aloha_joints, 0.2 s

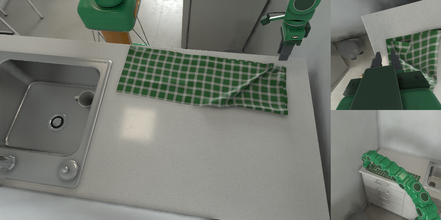R joints 40 21 -12 5 2 26 -14, 841 -361 967, 19 -21 -96, -8 -98 19, 28. Camera 491 -854 1564, -9 34 -93, 99 13 -5
[0.699, 0.370, -0.209, 0.095, 0.041, 0.455, -0.244, 0.30]

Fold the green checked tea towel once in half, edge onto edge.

[0.669, 0.386, -0.164, 0.056, 0.050, 0.506, -0.144, 0.32]
